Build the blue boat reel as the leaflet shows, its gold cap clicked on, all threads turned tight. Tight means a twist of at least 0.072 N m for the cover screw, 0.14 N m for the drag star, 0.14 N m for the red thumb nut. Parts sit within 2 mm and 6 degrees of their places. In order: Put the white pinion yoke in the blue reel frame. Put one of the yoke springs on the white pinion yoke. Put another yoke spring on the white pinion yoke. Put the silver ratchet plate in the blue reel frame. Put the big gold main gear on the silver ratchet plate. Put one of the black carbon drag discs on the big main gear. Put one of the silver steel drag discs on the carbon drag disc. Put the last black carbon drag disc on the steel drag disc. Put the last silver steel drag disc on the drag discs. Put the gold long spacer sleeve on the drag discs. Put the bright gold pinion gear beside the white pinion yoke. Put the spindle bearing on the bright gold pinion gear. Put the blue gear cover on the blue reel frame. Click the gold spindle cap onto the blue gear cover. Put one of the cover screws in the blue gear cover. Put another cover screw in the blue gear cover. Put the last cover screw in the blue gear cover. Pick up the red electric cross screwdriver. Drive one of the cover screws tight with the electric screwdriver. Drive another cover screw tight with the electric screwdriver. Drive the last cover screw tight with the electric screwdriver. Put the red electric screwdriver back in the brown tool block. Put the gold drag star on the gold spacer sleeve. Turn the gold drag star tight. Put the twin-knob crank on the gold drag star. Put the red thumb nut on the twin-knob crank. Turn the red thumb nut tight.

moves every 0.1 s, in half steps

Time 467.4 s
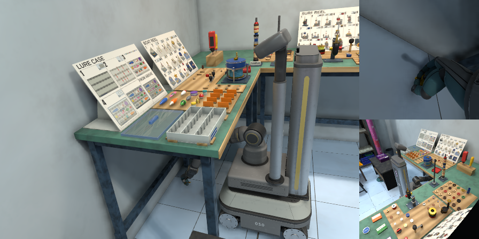C524 R479799631497600500449498586000t514529590i516547591m506537561e534689586

Rt501503499i501496499
Rm500500497
Rt500502500i500498500
Ri500498499
Rt500503499m500500498
Ri501497499
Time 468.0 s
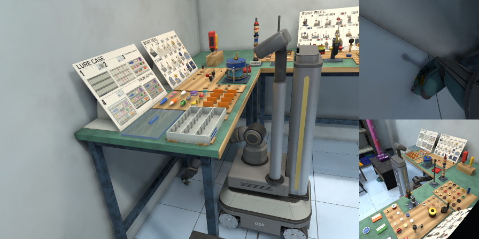C524 R479799631497600500449498586000t515529590i516546591m506537556e534689586

R500500500t501504498i501496498
R500498500m500500498
R500496500497500499500
R500492500i500497499
R499488503t500502499i500498499m500500501
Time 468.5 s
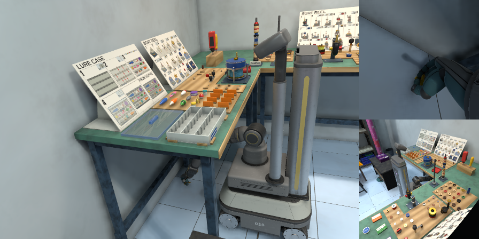C524 R479799631497600499449499586000t515529590i516546592m506537555e534688587

R501486502
R501484502m500500502
R504482502
R505480504
